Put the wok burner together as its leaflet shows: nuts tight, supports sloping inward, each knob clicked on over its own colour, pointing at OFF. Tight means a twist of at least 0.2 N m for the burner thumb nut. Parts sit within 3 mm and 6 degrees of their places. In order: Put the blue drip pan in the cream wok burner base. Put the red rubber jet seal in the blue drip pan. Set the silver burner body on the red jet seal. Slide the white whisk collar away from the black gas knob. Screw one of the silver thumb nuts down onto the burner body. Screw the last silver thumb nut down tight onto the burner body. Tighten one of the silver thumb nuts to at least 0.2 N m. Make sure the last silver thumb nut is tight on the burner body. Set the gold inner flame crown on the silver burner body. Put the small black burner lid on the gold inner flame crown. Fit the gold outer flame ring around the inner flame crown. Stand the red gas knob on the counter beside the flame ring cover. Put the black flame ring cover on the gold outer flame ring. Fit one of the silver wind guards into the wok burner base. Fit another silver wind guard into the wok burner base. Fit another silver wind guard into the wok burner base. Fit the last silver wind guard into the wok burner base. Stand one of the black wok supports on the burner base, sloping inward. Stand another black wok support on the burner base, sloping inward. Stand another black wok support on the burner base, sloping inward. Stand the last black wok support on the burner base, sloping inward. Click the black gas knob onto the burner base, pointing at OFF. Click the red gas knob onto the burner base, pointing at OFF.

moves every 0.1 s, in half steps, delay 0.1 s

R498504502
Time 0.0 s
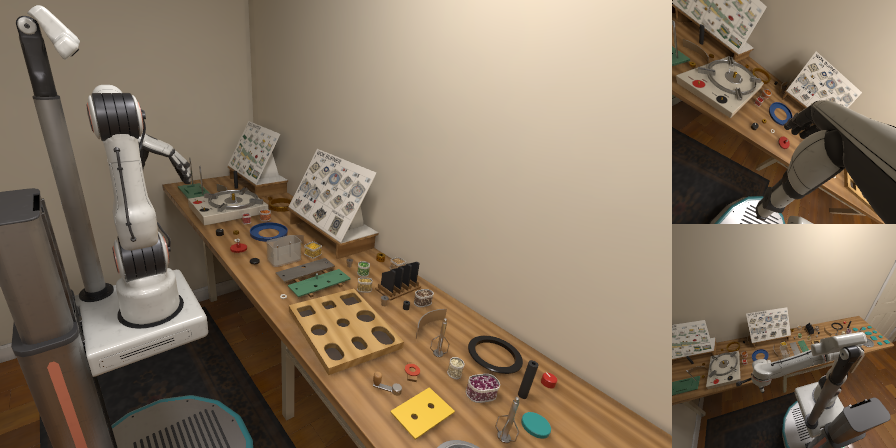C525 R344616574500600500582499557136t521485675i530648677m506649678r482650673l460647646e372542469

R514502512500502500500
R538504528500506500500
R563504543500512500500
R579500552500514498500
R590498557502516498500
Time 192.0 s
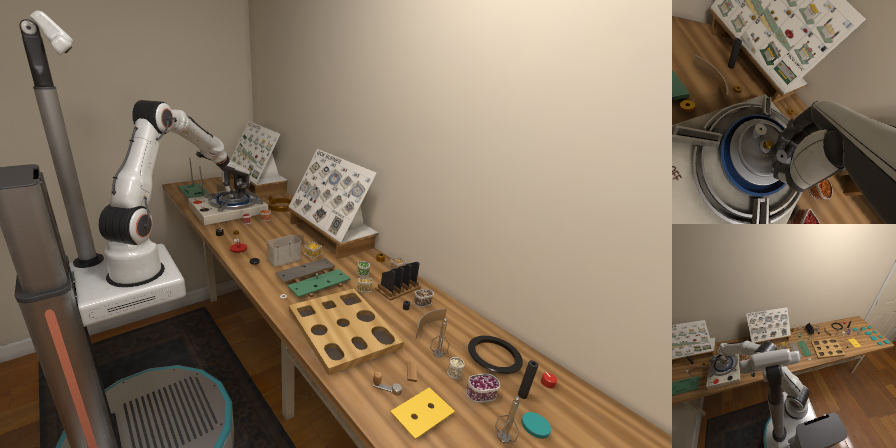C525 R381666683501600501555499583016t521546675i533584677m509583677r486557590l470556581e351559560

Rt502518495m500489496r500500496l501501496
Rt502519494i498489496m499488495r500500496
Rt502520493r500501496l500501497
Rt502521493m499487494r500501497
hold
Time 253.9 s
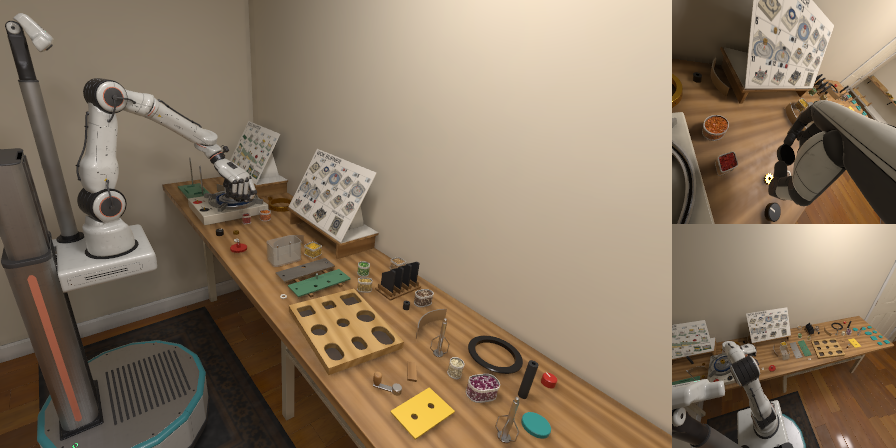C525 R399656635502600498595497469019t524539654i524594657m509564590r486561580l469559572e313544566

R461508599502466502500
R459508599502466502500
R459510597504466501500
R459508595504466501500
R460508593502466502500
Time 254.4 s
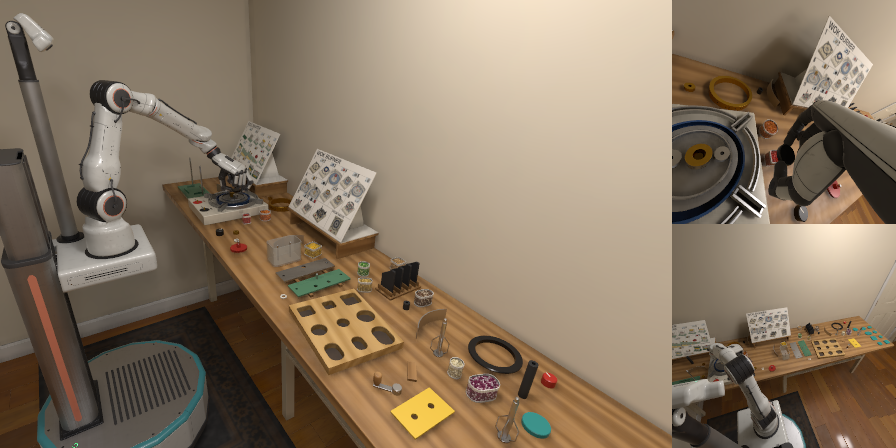C525 R388656662502600498600498499019t524539654i524594657m509564590r486561580l469559572e314546573

R461508595502466502500
R460510593504466501500
R463520586504468501500
R468528569504474501500
R483534538504486501500
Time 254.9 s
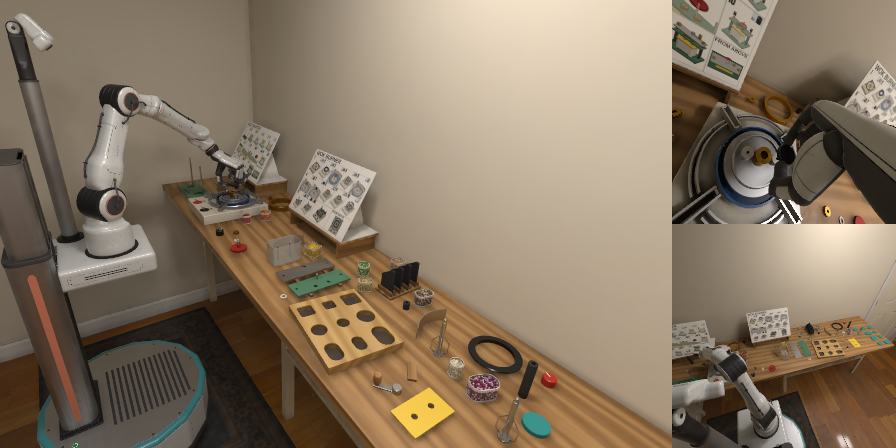C525 R378658687502600499596499529019t524539654i524594657m509564590r486561580l469559572e315550583

R494538509
R500524498
hold
hold
hold
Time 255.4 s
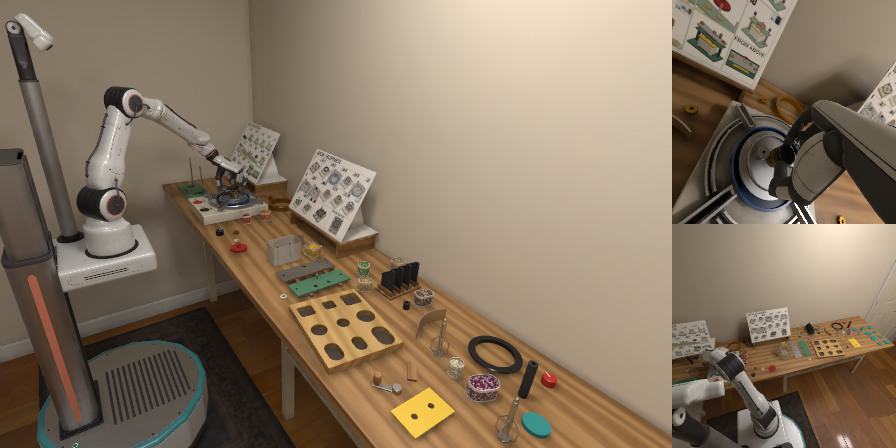C525 R376664690501600500594498533019t525539654i524594657m509564590r486561580l469559572e315552588

hold
hold
R500498498
R499494496
R501492496
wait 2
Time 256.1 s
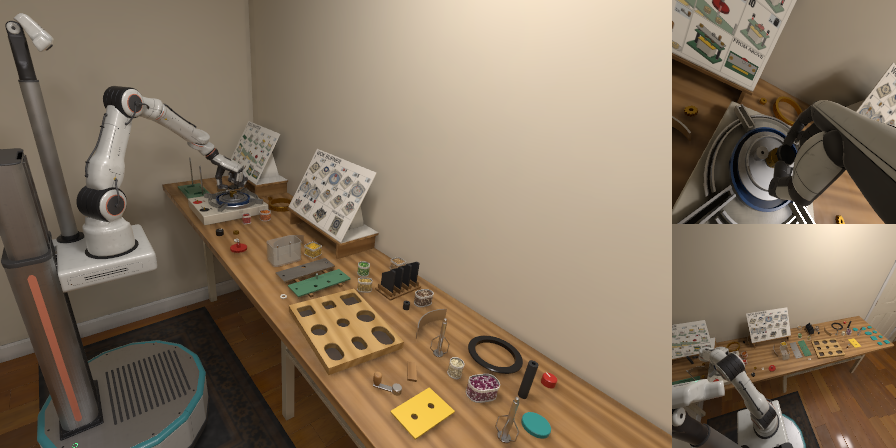C525 R376663690501600501594498533019t525539654i524594657m509564590r486561580l469559572e315552587

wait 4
R500500498498500498500
R500502500495500497500
R498504500493498497500
R498504500493500497500
R500504502493500497500
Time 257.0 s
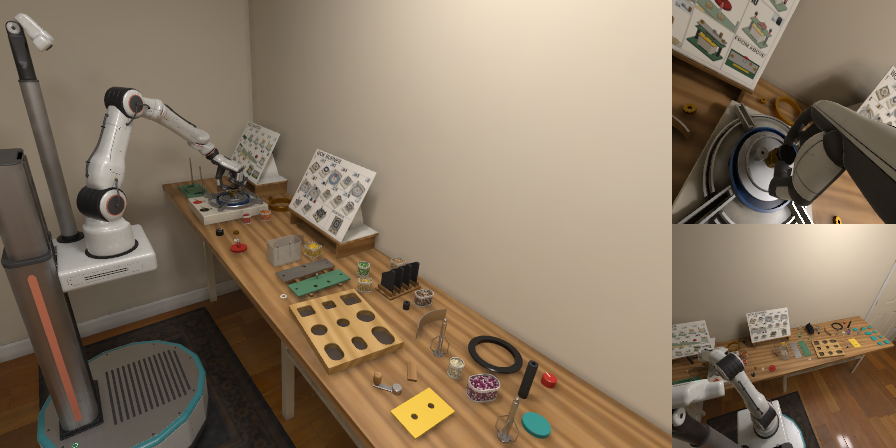C525 R376663690503600497594498533019t525539654i524594657m509564590r486561580l469559572e315553589

R500508500
R500512498
R499510496
R499510496
R502512498
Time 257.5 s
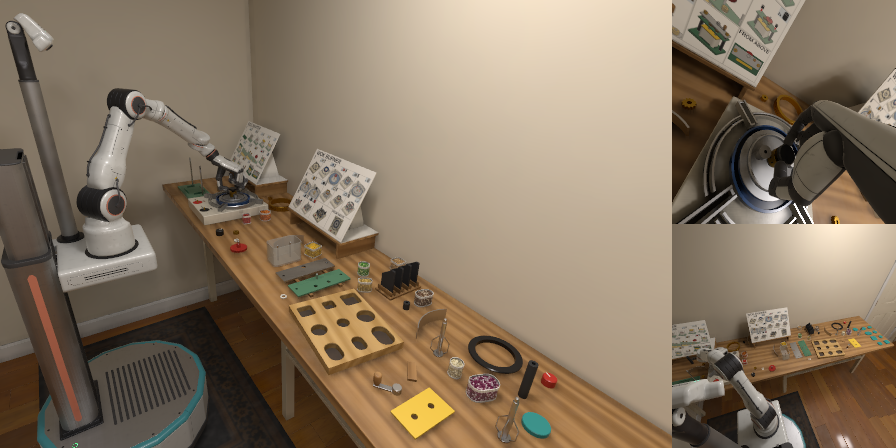C525 R376666690504600494594498533019t525539654i524594657m509564590r486561580l469559572e316554591

R502512498
R500512498
R500508498
hold
R499502496
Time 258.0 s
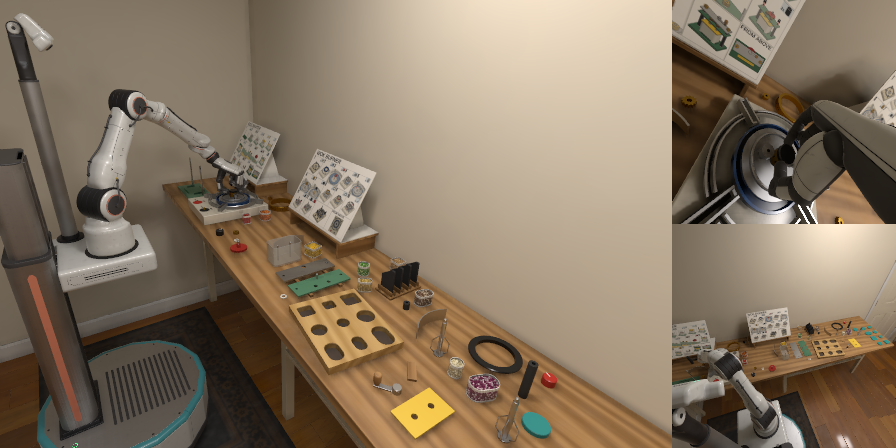C525 R377668690504600494594498533019t525539654i524593656m509564590r486561580l469559572e316555592

hold
Rt499503499i500496498m500500499
Rt500501500i500498499
R499500496t500499500i500501500m500500501
Rt500499500m500500501
R500498498t500498500i500502500
R500496498t500498500i500502500
R500492498t499495500i499506500m500500501r500499501l500499501
R497476496m500499507r500497504l501497504
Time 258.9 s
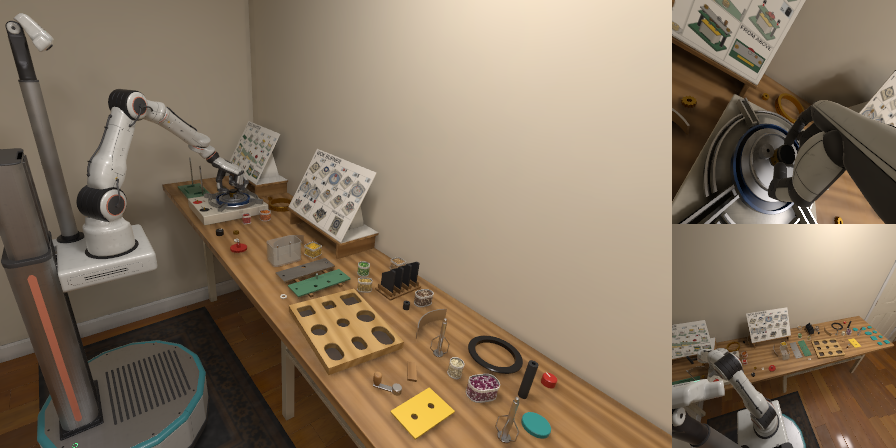C525 R377668690504600494594498533023t524536655i524596656m509564590r486561580l469559572e316554592

R497456496m500498510r500498504l502496505
R498446498m500498511r500498509l501498507
R500452498m500499507
R500472498m500500504r500500505l500500503
Rm500500502r500500503l501500502
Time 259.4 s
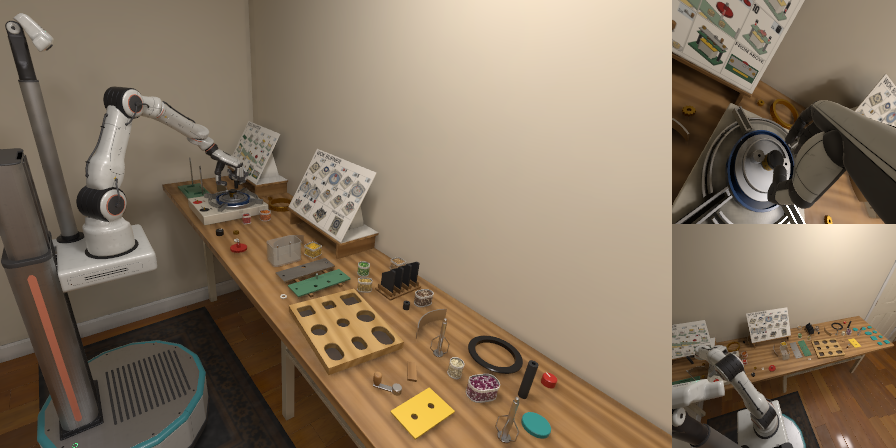C525 R376657690504600494594498533028t523532655i523601656m509561603r486558589l469556580e315552588

Rr500500503l501500502
Rm500500501l501500503
R502498498r500499502
R510482498500502498500
R522466498502504498500
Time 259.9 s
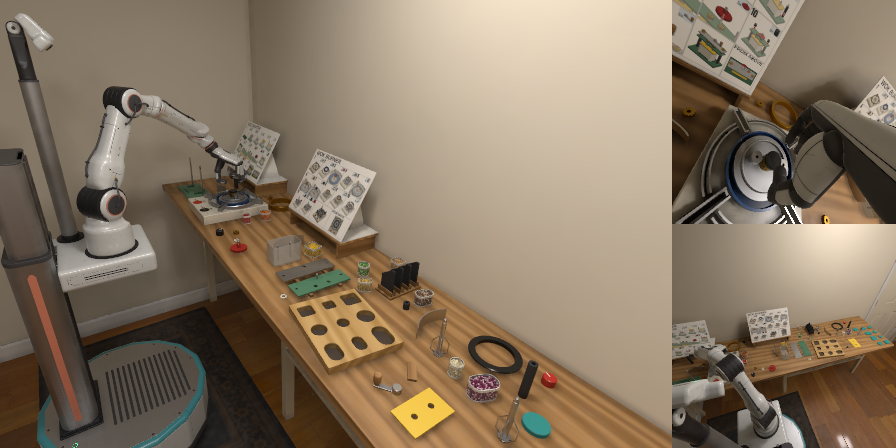C525 R376656690504600494594498533028t523531655i523601656m509561605r486557594l470555584e315552588

R551472503502508500500
R581490507504510499500
R598504514504512497500
R601502516506514497500
R599500516506514497500
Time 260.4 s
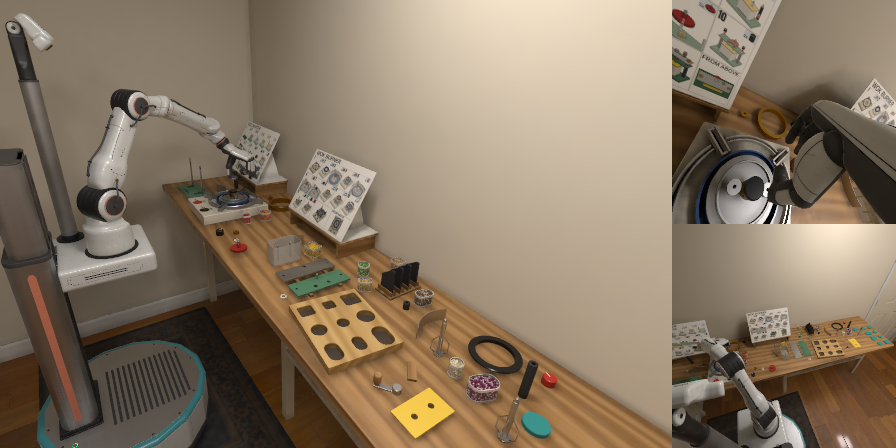C525 R393651693505600495596496526028t523531655i523601656m509561605r486557594l470555584e320555592

R598498514507514495500
R596498513507514495500
R592500513505514495500
R575502510505510495500
R552502509505506495500
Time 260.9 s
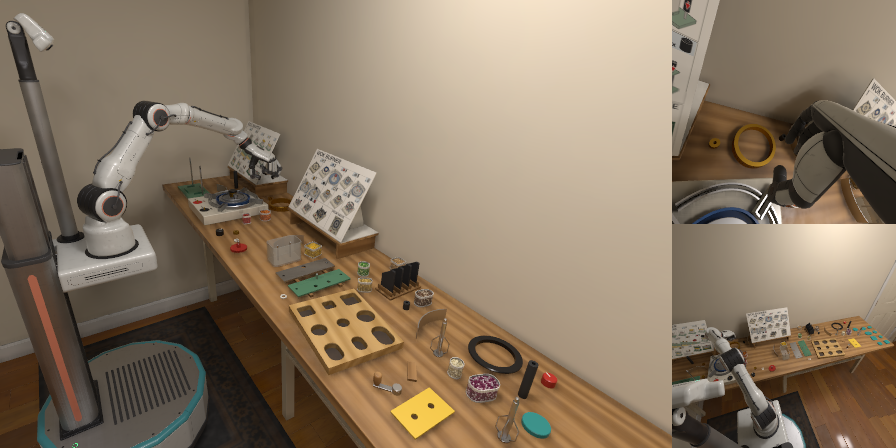C525 R420651698506600499599494513028t523531655i523601656m509561605r486557594l470555584e333566602

R529500503503504495500
hold
hold
hold
hold
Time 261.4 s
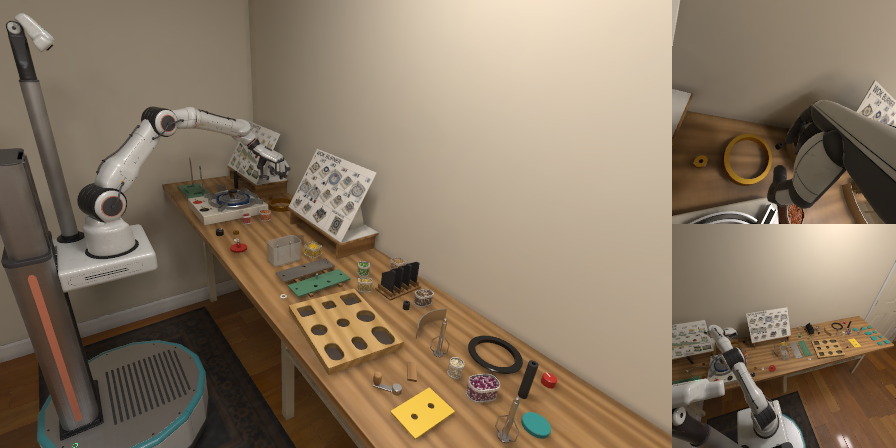C525 R427651699508600500599492509028t523531655i523601656m509561605r486557594l470555584e336570604

R500500498
Rt500499501i500503501m500501501
Rt500486512i499521505m499506514r499500504l500500501
Rt500461518i501545504m497535544r497512535l501498517
Rt498438506i505569492m497579548r494558562l496524554
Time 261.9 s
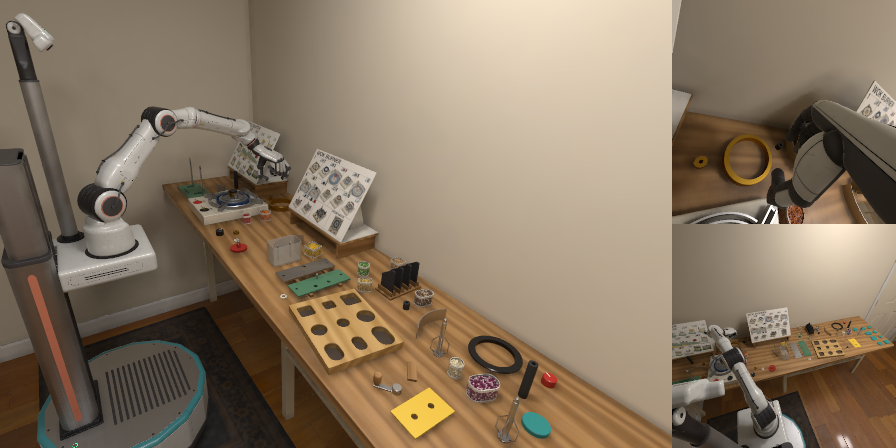C525 R427651699508600500599492509048t523522664i522616661m508565616r485556598l470555586e336570604

Rt497438486i507550490m498603526r499607547l489583556
Rt495459479i506530488m500577500r499612507l484620509
Rt499482485i503513493r499568484l490588479
Rt501493493m500517493r500523488l499536475
Rt502497496m500510495r499505496l501510488
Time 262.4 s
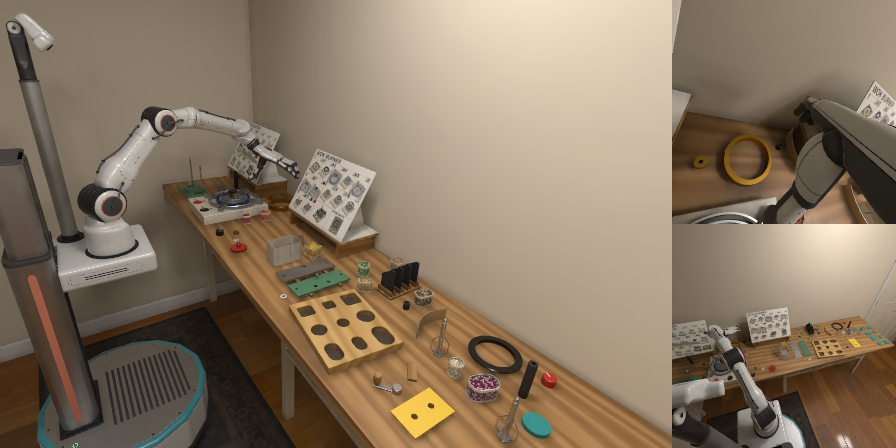C525 R427651699508600500599492509136t520449652i530683648m506677652r483683645l455673625e336570604

Rm500506497l500506492
hold
Rt500503502i500497504m500496504r500497504l502496505
Rt500510507i500491510m500491510r500492510l504490512
Rt500511511i500488512m500488512r500488512l504489513
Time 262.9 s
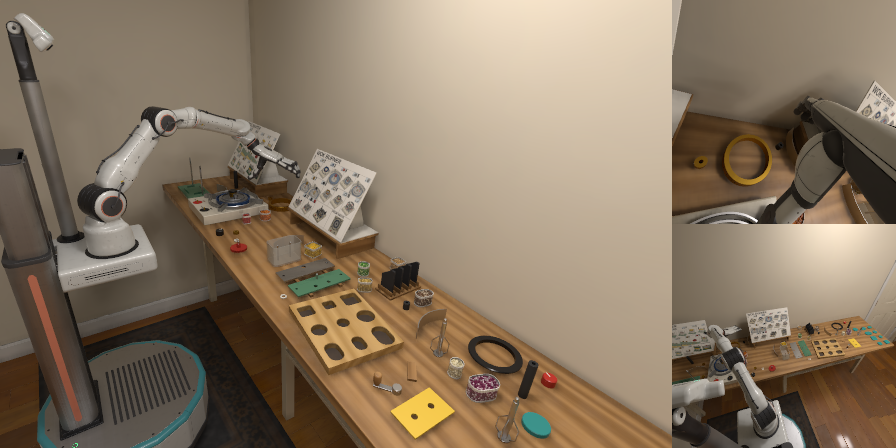C525 R427651699508600500599492509136t521449650i530683650m506683651r482684646l457676621e336570604

Rt500512511i500487512m500487512r500487512l502488511
Rt500510508i500487511m500487511r500487511l501489510
Rt500510506i500488509m500488509r500488509l500496503
Ri500494504m500494504r500495504l500497503
Rt500504502i500496502m500497502r500497503
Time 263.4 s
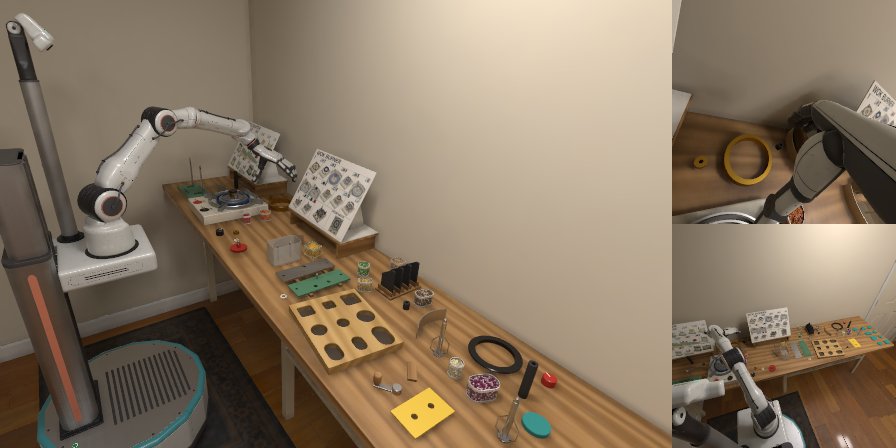C525 R427651699508600500599492509136t521467665i530662668m506662670r482663664l460659638e336570604

Rt500502501i500499501m500499501
Rt500502501r500498501
Rt500498500m500499500
Rt500500499i500497502m500498501
Rt501500500i500499500m500500501
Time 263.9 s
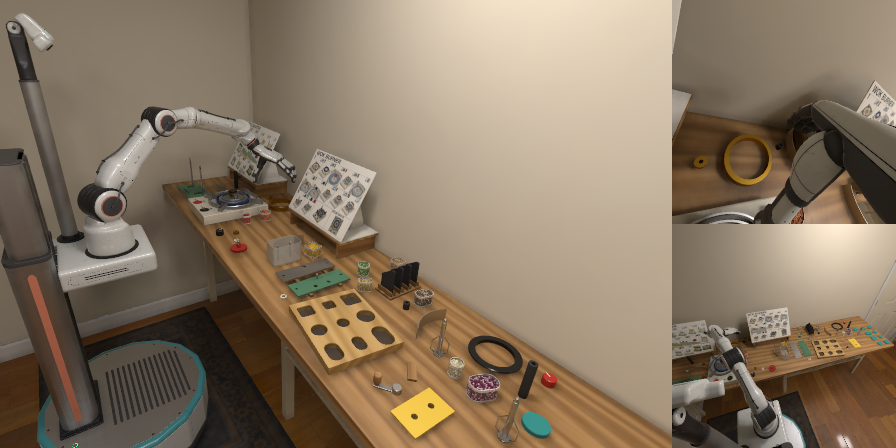C525 R427651699508600500599492509136t521470667i530660670m506660671r482661666l460658638e336570604

Rt500502501m500501500
Rt502501501
Rt500501500i500501500
hold
R504500501t499500500
R525500514
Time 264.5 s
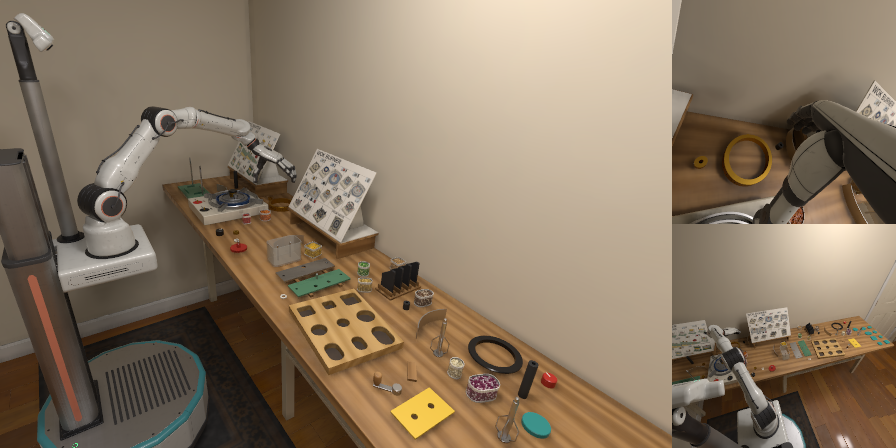C525 R427651699508600500599492509136t522473668i530660670m506661671r482661666l460658638e336570604

R546508528
R555536534
R551564531
R532586518502500500500
R513590504
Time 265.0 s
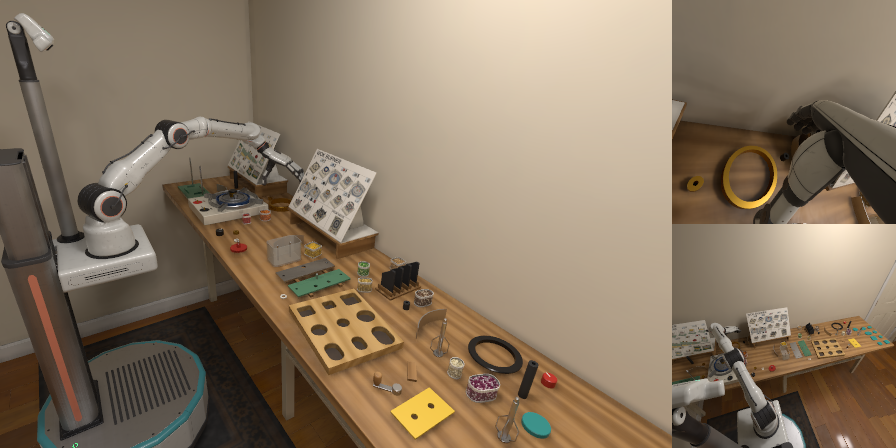C525 R438658707507600499599493509136t521472668i530660670m506661671r482661666l460658638e344585613

R503576495
R499552494
R499526494
hold
hold
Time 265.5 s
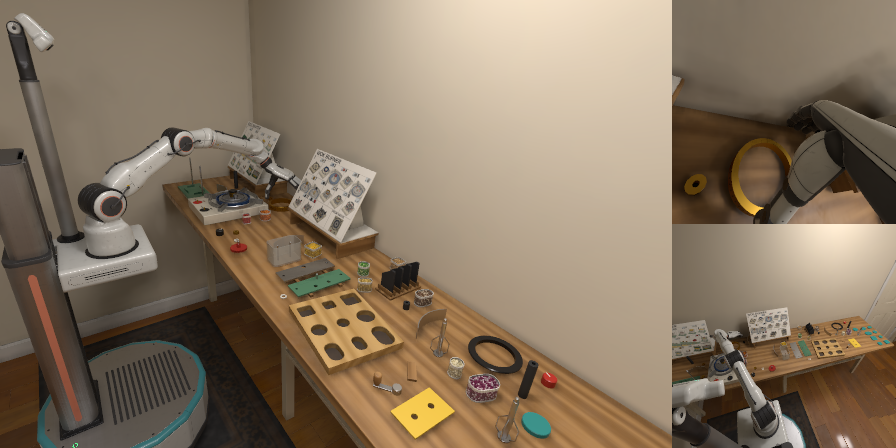C525 R440675707507600500599493509136t521472668i530660670m506661671r482661666l460658638e346590615

hold
hold
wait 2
R490514502
R482528503
R484536503
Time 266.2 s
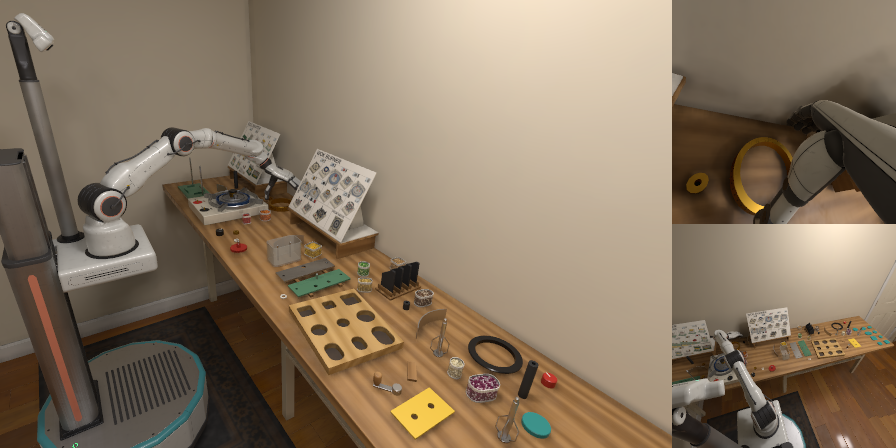C525 R439677708508600500599493509136t521472668i530660670m506661671r482661666l460658638e346590615

R492532501
R496530499
R498522498
R498512498
hold
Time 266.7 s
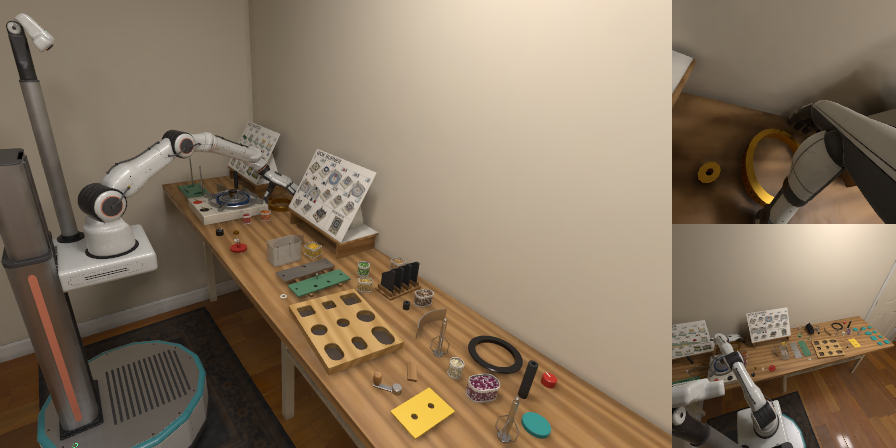C525 R437685708508600500599492509136t521472668i530660670m506661671r482661666l460658638e346593617

hold
hold
Ri500487505m500488504
Ri501486505m499485503
Ri502485504m499485502
Ri501485503m499487502
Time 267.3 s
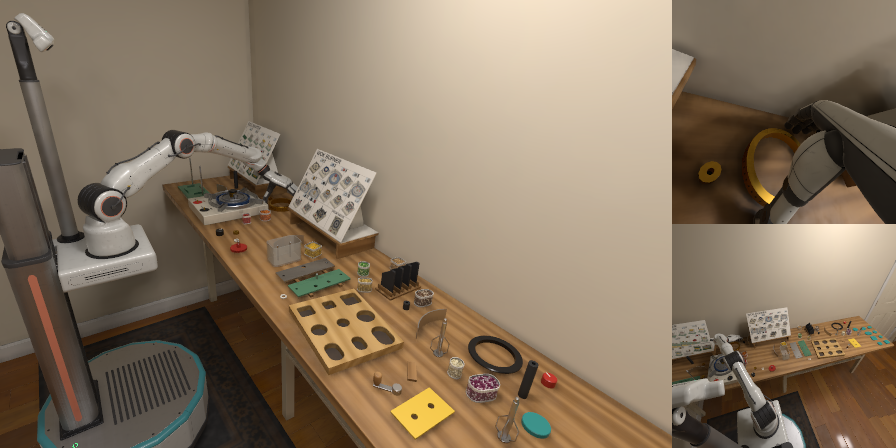C525 R437685709508600500599492509136t521472668i531647675m505648674r482661666l460658638e346593617

Ri500485503m500489502
Ri500485502m500490502
Ri500485501m500490502
Ri500485501m500490502
Ri499485500m500490501
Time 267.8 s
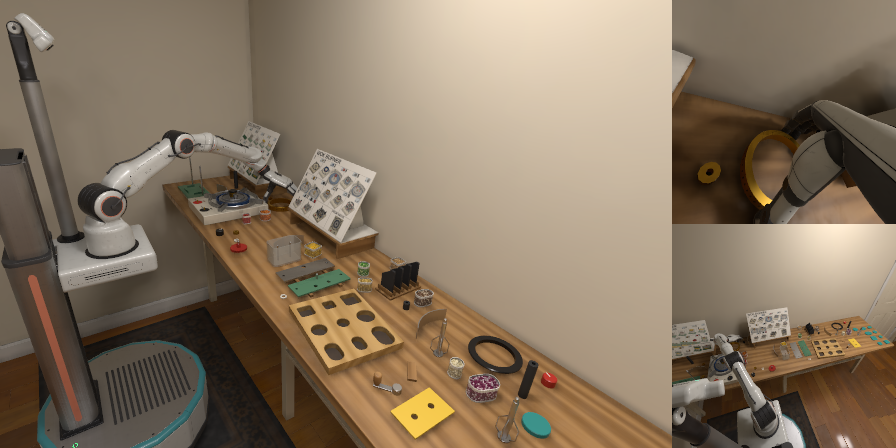C525 R437685709508600500599492509135t521472668i532626678m505630677r482661666l460658638e346593617

Ri499485500m500489501
Ri498485500m501489501
Ri498485499m501489500
Rm501487499
Ri499487500m501488500
Rt499505502
R499502496
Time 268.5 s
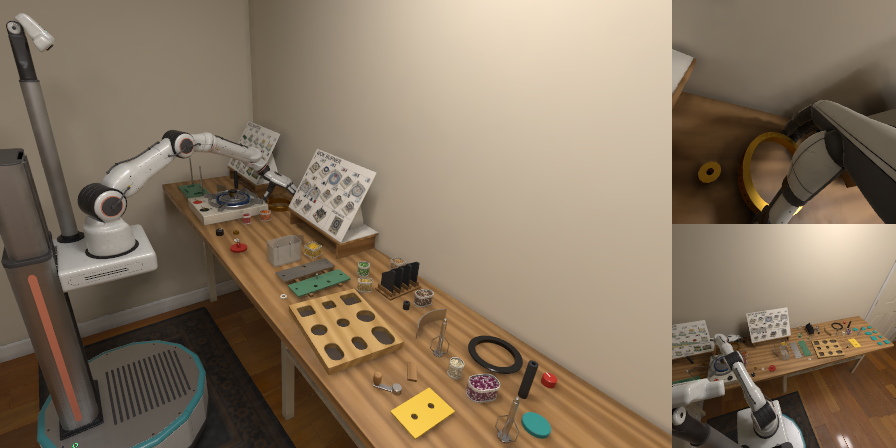C525 R437685709508600500599492509131t522468667i531621678m505620679r482661666l460658638e346593617

Rm501490499
Rt498506502
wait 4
R498484498
R498466498
R500454498
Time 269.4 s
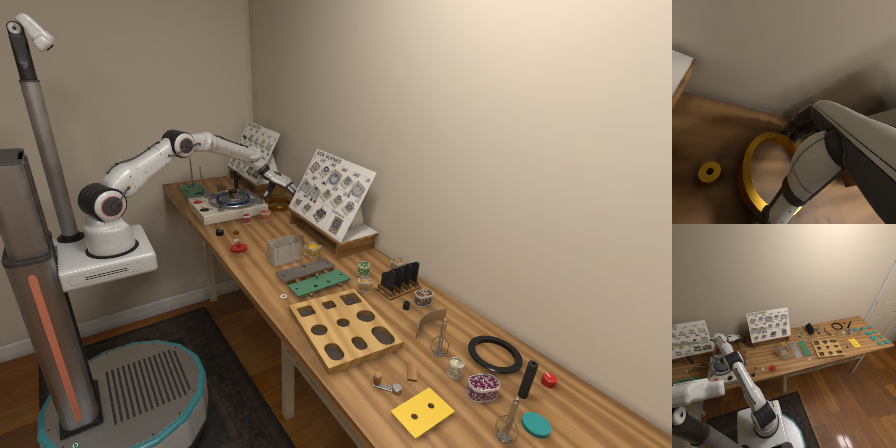C525 R437684709508600500599492509131t523468667i531620679m505620680r482661666l460658638e346593617

R501454496
R501472496
hold
hold
R499468496
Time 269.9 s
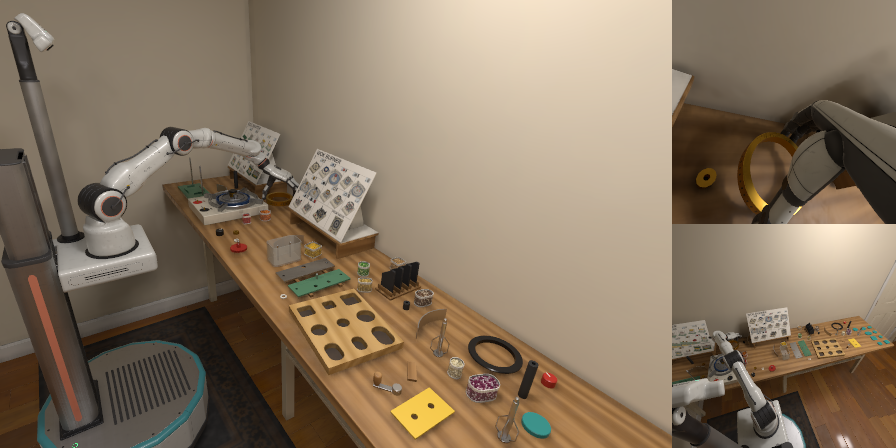C525 R437677709508600500599492509131t522468667i531620679m505620680r482661666l460658638e345590615

R497438496
R495410495
R486404490
R467406486
R441422478
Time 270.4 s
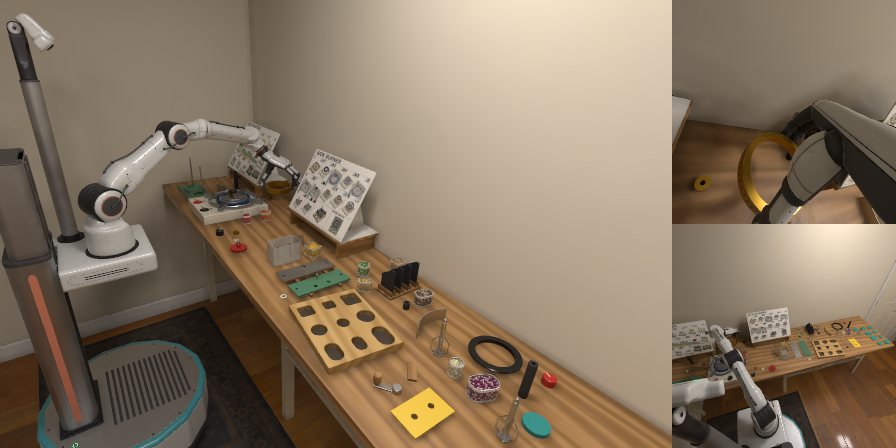C525 R435658708508600501599492509131t522468667i531620679m505620680r482661666l460658638e343584613

R422450472
R409472470
R403490469498502502500
R401496470
R402500467
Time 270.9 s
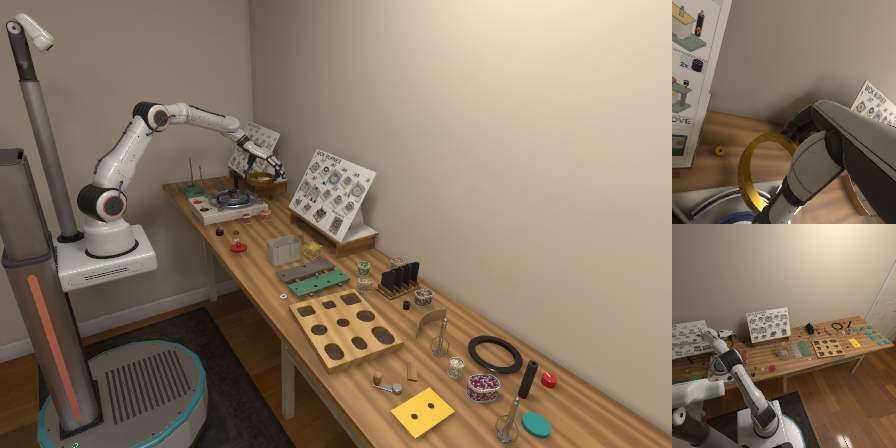C525 R412648701509600501599491508131t522468667i531620679m505620680r482661666l460658638e330566603

R400500466
R400502466
R405510469
R424536473
R450562481
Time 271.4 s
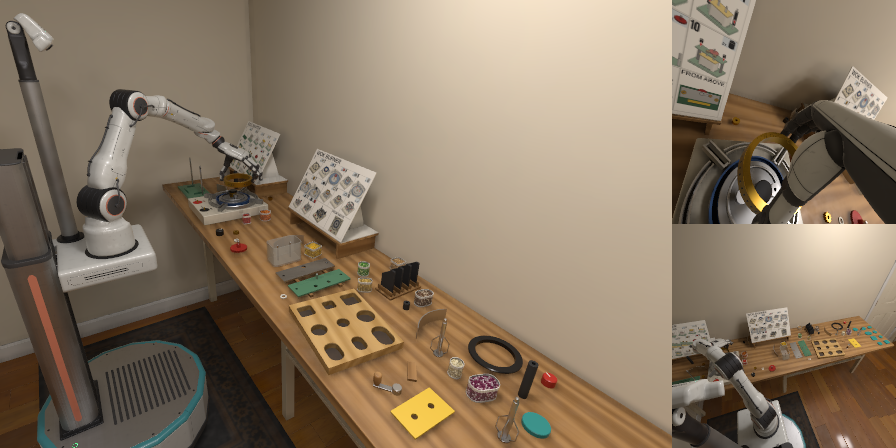C525 R386650693509600502599491508131t522468667i531620679m505620680r482661666l460658638e317555592

R475568488
R493552493
R499526494
R499506496
hold
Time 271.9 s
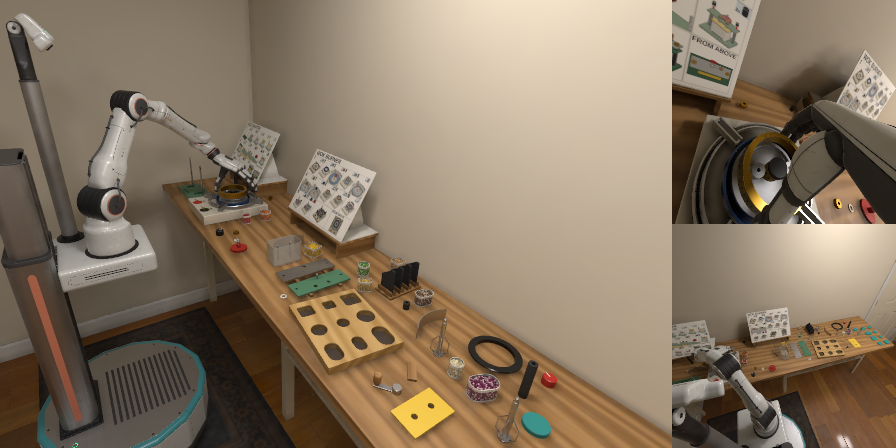C525 R382663691508600500599492508131t522468667i531620679m505620680r482661666l460658638e316556594

hold
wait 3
R500500498498502500500
R498502500495502497500
R498504502495500497500
R498508500
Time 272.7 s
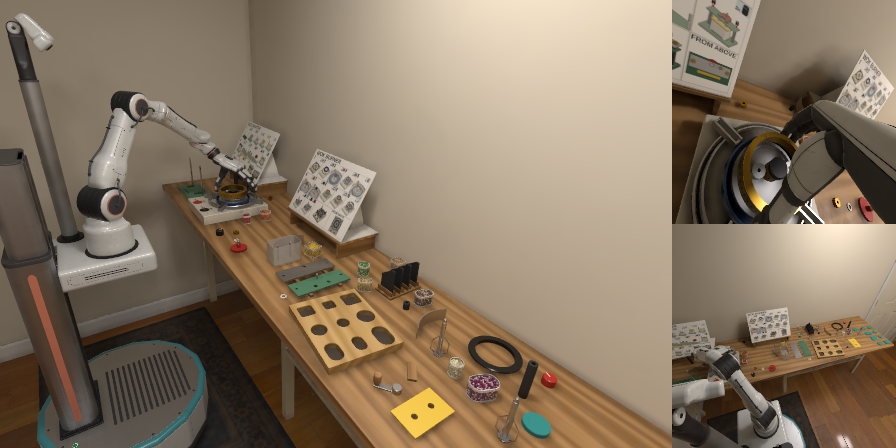C525 R381663691509600499599491508131t522468667i531620679m505620680r482661666l460658638e316556596

R500510498498500500500
R500510498
R500510498
R499508496
R499508496
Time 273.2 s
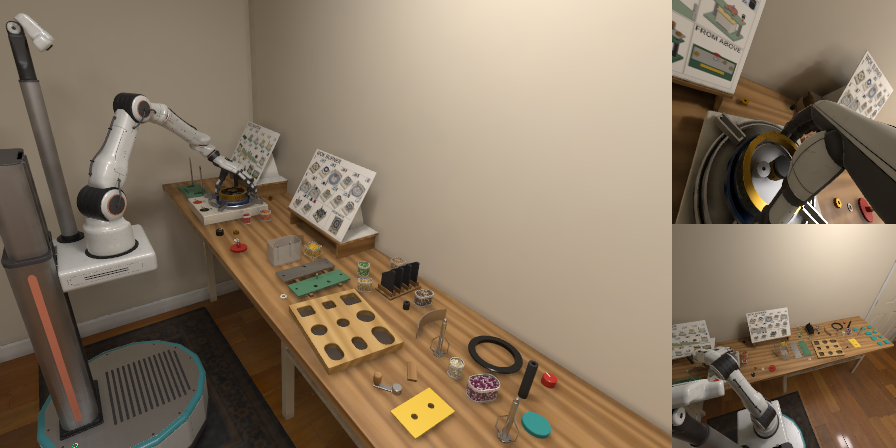C525 R381666692510599497599491508131t522468667i531620679m505620680r482661666l460658638e316558598

R500508498
R500508498500500500500
R499504496
hold
hold
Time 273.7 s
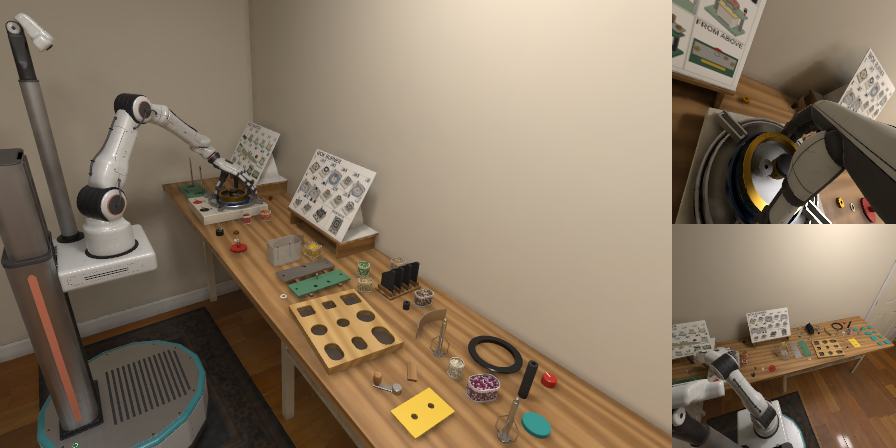C525 R381668692509600497599491508131t522468667i531620679m505620680r482661666l460658638e317559599

R497502496t499505502i499490500m501492499
R497506496t499502501i500496500m500496500
R495506497t500499500i500501500m500501500
R493506497t500499499r500501499l500501499
R493504497t500498499i500501500m500501500r500503498l500502498
R495500497t500498498i500501500m500501500r500504497l500503497
R497496496t500497496i500504500m500503499r500505496l500505496
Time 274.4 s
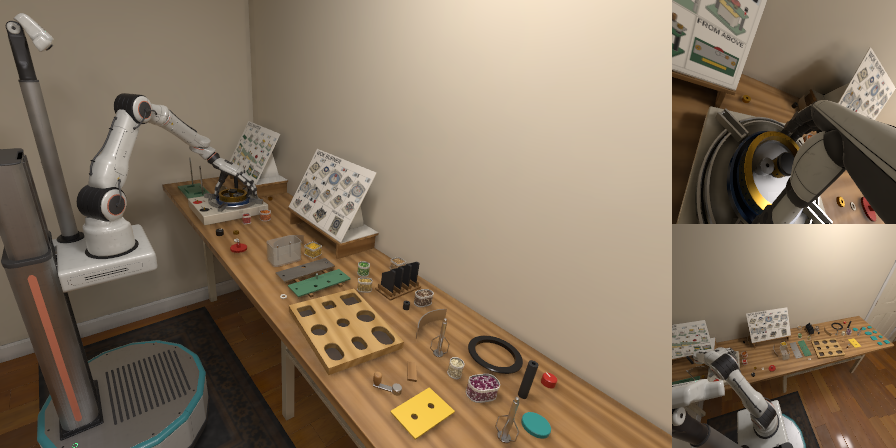C525 R381669692509599497599491508136t522466666i531624679m505623680r482662665l460659637e317559599

R497490496t499493495i499516500m501514498r500509493l499508493
R497472494t499492492i499529496m501527497r500511490l498511489
R499454494t500488489i499532489m501529494r500513487l497512486
R499448496t500490490i500523487m500522490r500508491
R500454498500500500500t500493493m500512491r500509491
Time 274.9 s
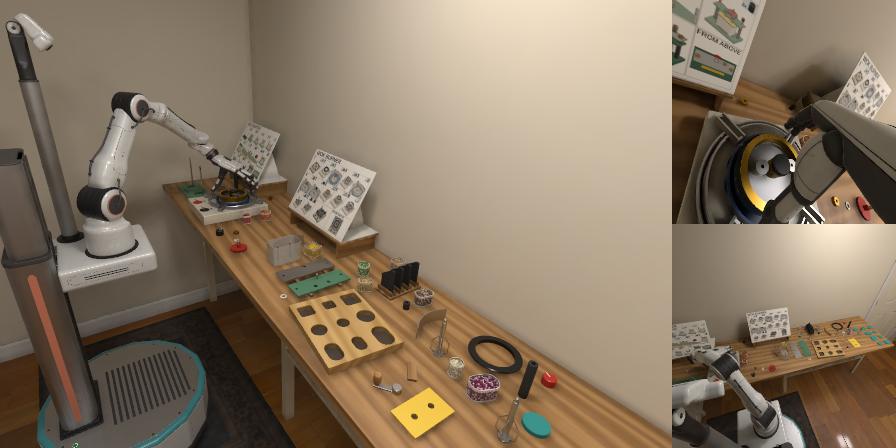C525 R380663691510599497599490508136t521454655i530654674m506651677r482677652l458671626e316557596

R500474498i500506495m500511493l499505494
R499490496t500501500r500503498
Rt500502502m500504498r500499502l499503496
Rt500504502r500497504l500499501
Rt500504503r500496504l501498503
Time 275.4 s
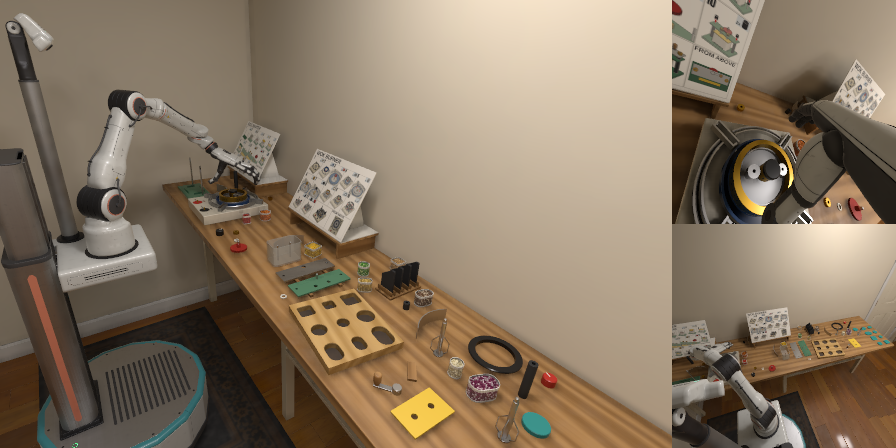C525 R380656691510599497599491508136t521449651i530667664m506668666r482684645l456678618e315555594

Rt500505503r500496504l501497504
Rt500505503r500496504l501497504
Rt500504504r500496504l501496504
Rt500502505r500495504l501496504
Rt500503505r500495504l501497504
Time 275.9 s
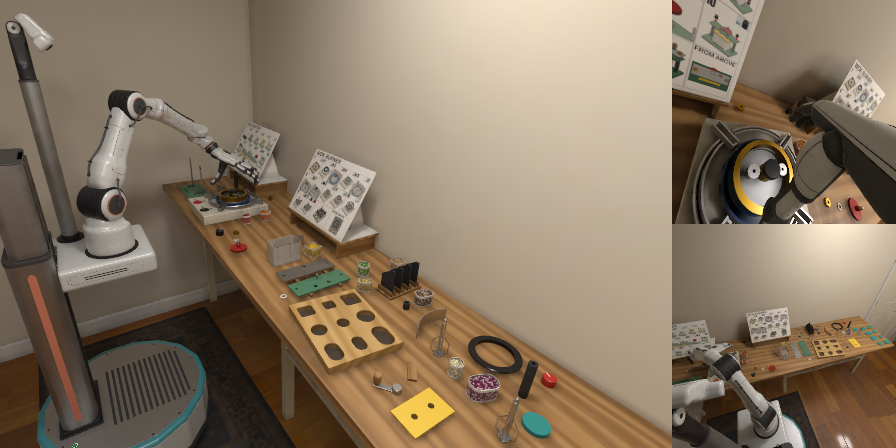C525 R380656691510599497599491508136t521456655i530667664m506668666r482678651l458673624e315555594

R503490495t500504504r500496504l501497504
R508468490t500505503r500496504l501496504
R523460471500502500500t500505503r500496504l501496504
R544476443500506502500t500504502r500496504l500498502
R561492422503508504500
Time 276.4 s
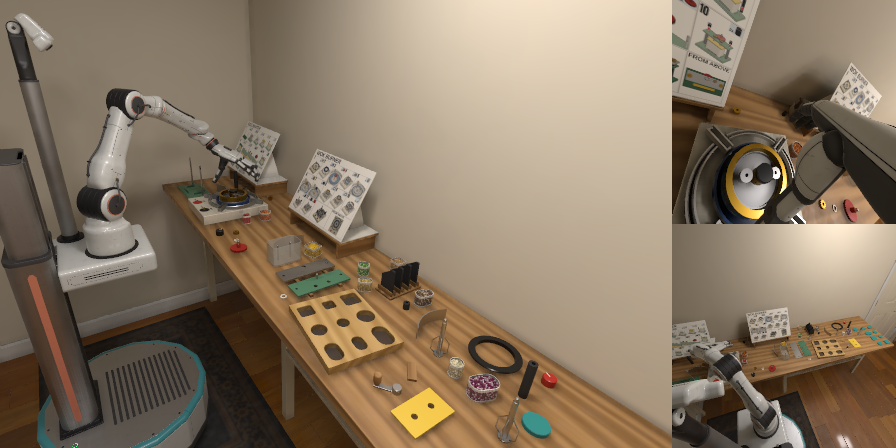C525 R383651689510599496599490508136t522463662i530667664m506668666r483671658l460664633e315553591

R568498416502508502500
R566498417500506502500
R562500417500506502500
R562500417500508500500
R562502417500510500500
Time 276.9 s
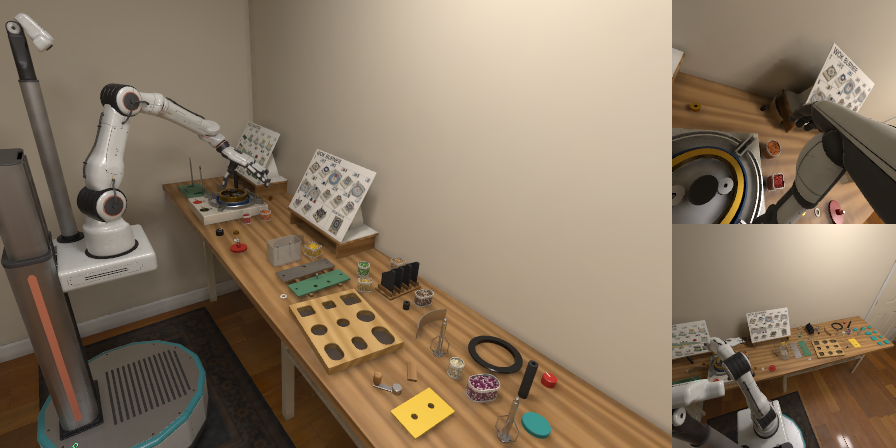C525 R400650668506600497600494501136t522465664i530667664m506668666r483669661l460665632e318549579

R564504415500508502500
R567506412502508500500
R567504412500508500500
R567508412500508500500
R570502416502508500500
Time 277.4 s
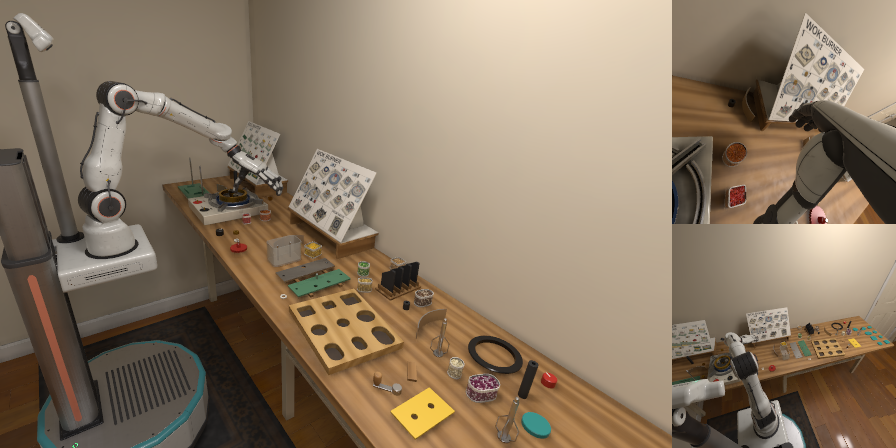C525 R418650644504600498600496494136t522465664i530667664m506668666r482669661l460665632e320547570

R567510414500508502500
R572502415500508500500
R568510416500508500500
R565506421500508500500
R562510419500508502500
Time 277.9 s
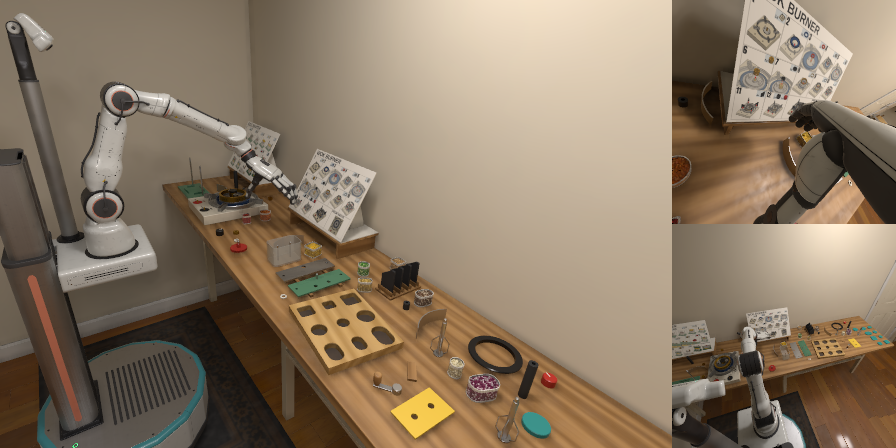C525 R437648622502600500599498487136t522465664i530667664m506668666r482669661l460665632e324547565

R558502430500506498500
R540508444498506500500
R526502467500504498500
R510502486
hold
